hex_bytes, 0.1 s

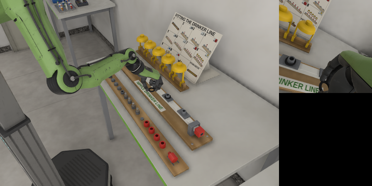R 14 654 832, -1 100 0, 98 1 19, 21, tips 16 28 124, 24 62 125, 6 66 125, -10 43 56. Base. Camera 786, -4 63 77, 100 7 0

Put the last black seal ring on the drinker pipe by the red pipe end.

77488C7FD7FE8138C2EEA800800800800800800800800800800800800800800800
